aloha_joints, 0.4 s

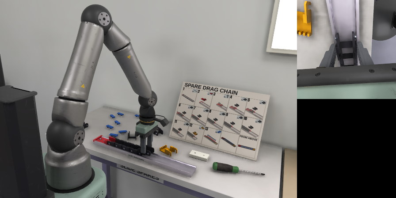R joints -3 20 -24 135 18 28 56, 374 -112 50, 0 0 -100, -100 3 0, 42. Torso joints 531. Base. Camera -469 -567 603, 83 45 -32, 48 -88 2
[-0.047, 0.354, -0.413, 2.350, 0.307, 0.487, 0.985, 0.38, 0.531, 0.000, 0.000, 0.000]

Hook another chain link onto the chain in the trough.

[-0.033, 0.373, -0.396, 2.356, 0.328, 0.462, 0.967, 0.29, 0.531, 0.000, 0.000, 0.000]
